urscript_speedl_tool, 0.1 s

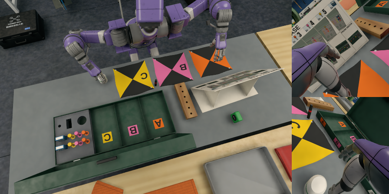R -320 895 510, 0 100 0, 72 0 -69, 78, tips 15 0 124, 24 93 126, 6 93 125, -10 40 66. L 427 871 667, 0 100 0, -11 0 99, 96, tips 15 12 123, 21 -106 124, 4 -106 125, -13 -107 122. Base. Camera 1022, -2 93 38, 100 2 0

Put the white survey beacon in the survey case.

speedl(in_tool([0.000, 0.000, 0.000, 0.00, 0.00, 0.00]), a=5) # right
rq_move(48) # right
set_thumb([0.000, 0.000, 0.000]) # right
set_index([0.000, 0.000, 0.000]) # right
set_middle([0.000, 0.000, 0.000]) # right
set_ring([0.000, 0.000, 0.000]) # right
speedl(in_tool([0.000, 0.000, 0.000, 0.00, 0.00, 0.00]), a=5) # left
rq_move(0) # left
set_thumb([0.000, 0.000, 0.000]) # left
set_index([0.000, 0.000, 0.000]) # left
set_middle([0.000, 0.000, 0.000]) # left
set_ring([0.000, 0.000, 0.000]) # left
set_base([-0.107, 0.034, -0.07])
